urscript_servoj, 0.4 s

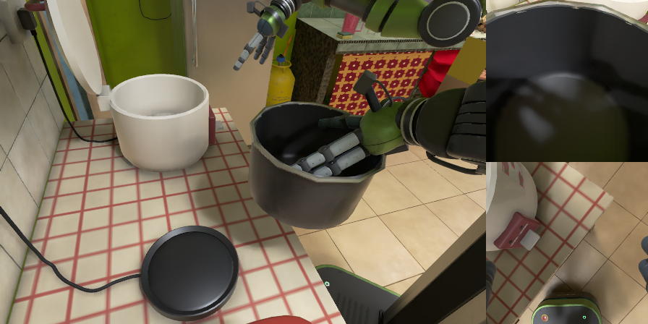R joints 9 10 89 50 -85 77, 608 -198 228, 38 11 -92, -2 -99 -13, 126, tips 0 -75 146, 12 74 147, -12 74 147. L joints -7 -47 126 58 -42 46, 337 141 244, 78 0 -63, 1 -100 0, 126, tips 0 87 139, 12 -86 142, -12 -85 142. Torso joints 826. Camera 296 524 507, 30 -71 -64, -89 -44 8
servoj([0.1635, 0.1736, 1.5610, 0.8754, -1.4891, 1.3423]) # right
rq_move(0) # right
set_thumb([0.000, -0.075, 0.146]) # right
set_index([0.012, 0.074, 0.147]) # right
set_middle([-0.012, 0.074, 0.147]) # right
servoj([-0.1181, -0.8153, 2.2072, 1.0114, -0.7297, 0.7951]) # left
rq_move(0) # left
set_thumb([0.000, 0.087, 0.139]) # left
set_index([0.012, -0.086, 0.142]) # left
set_middle([-0.012, -0.085, 0.142]) # left
set_torso([0.826])

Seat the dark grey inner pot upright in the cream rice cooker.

servoj([0.1636, 0.1740, 1.5601, 0.8755, -1.4890, 1.3420]) # right
servoj([-0.2139, -0.5923, 2.2871, 0.7040, -0.8424, 1.2300]) # left
set_thumb([0.000, 0.124, 0.098]) # left
set_index([0.012, -0.111, 0.116]) # left
set_middle([-0.012, -0.114, 0.111]) # left
